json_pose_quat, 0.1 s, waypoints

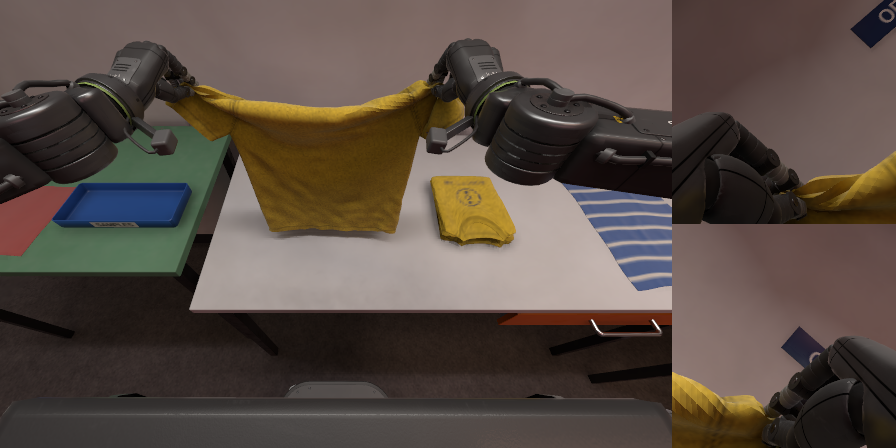R 533 -152 1250, 74 10 -66, 65 9 75, 0, tips 12 32 104, 19 44 106, 3 44 108, -11 39 103, -23 40 92. L 538 231 1246, 74 -13 -66, -65 11 -75, 0, tips 13 -33 104, 19 -42 106, 3 -40 105, -10 -39 102, -23 -40 92. Base. Head 0 54. Camera 126 1 1453, 58 0 -81, 0 -100 0
{"right": {"position": [0.533, -0.152, 1.250], "rotation": [0.271, 0.600, 0.686, 0.310], "gripper": 0.000, "thumb": [0.012, 0.032, 0.104], "index": [0.019, 0.044, 0.106], "middle": [0.003, 0.044, 0.108], "ring": [-0.011, 0.039, 0.103], "little": [-0.023, 0.040, 0.092]}, "left": {"position": [0.538, 0.231, 1.246], "rotation": [0.265, -0.588, 0.697, -0.314], "gripper": 0.000, "thumb": [0.013, -0.033, 0.104], "index": [0.019, -0.042, 0.106], "middle": [0.003, -0.040, 0.105], "ring": [-0.010, -0.039, 0.102], "little": [-0.023, -0.040, 0.092]}, "base": [0.000, 0.000, 0.000], "head": [0.002, 0.950]}

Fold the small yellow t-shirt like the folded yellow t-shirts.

{"right": {"position": [0.543, -0.133, 1.219], "rotation": [0.269, 0.598, 0.688, 0.310], "thumb": [0.020, 0.075, 0.073], "index": [0.014, 0.015, 0.089], "middle": [0.005, 0.026, 0.096], "ring": [-0.011, 0.039, 0.102]}, "left": {"position": [0.548, 0.249, 1.215], "thumb": [0.020, -0.075, 0.073], "index": [0.013, -0.015, 0.088], "middle": [0.005, -0.027, 0.097]}, "head": [0.005, 0.942]}
